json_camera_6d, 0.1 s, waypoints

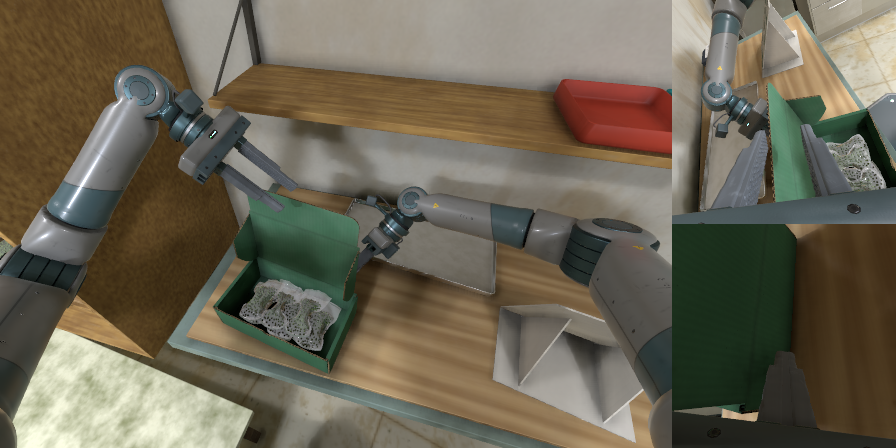R 18 140 754, -65 72 25, 36 0 93, 0. L -98 -54 552, 74 57 36, -40 80 -44, 40. Base. Head 0 46. Camera 1538, 0 -69 -72
{"right": {"position": [0.018, 0.140, 0.754], "rotation": [-0.668, -0.698, 0.258, 0.358, 0.003, 0.934], "gripper": 0.000}, "left": {"position": [-0.098, -0.054, 0.552], "rotation": [0.538, -0.180, -0.823, -0.402, 0.803, -0.439], "gripper": 0.040}, "base": [0.000, 0.000, 0.000], "head": [-0.002, 0.802]}

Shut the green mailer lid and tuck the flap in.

{"right": {"position": [0.002, 0.149, 0.748], "rotation": [-0.666, -0.699, 0.260, 0.360, 0.003, 0.933], "gripper": 0.000}, "left": {"position": [-0.054, -0.047, 0.551], "rotation": [0.540, -0.182, -0.822, -0.398, 0.805, -0.440], "gripper": 0.040}, "base": [-0.001, 0.000, 0.000], "head": [-0.002, 0.786]}
